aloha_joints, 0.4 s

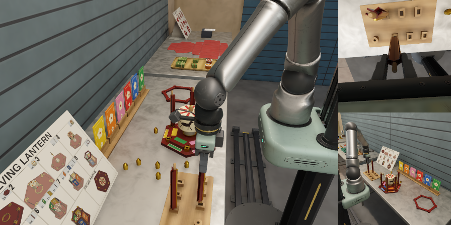R joints -65 27 -16 109 10 45 42, 340 378 1016, 0 0 -100, 1 -100 0, 26. Torso joints 595. Base. Camera 322 930 1514, 18 -84 -52, -98 -21 0
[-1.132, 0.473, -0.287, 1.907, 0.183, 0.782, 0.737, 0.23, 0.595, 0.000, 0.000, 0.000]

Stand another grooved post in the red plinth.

[-1.134, 0.462, -0.291, 1.903, 0.177, 0.798, 0.741, 0.00, 0.595, 0.000, 0.000, 0.000]
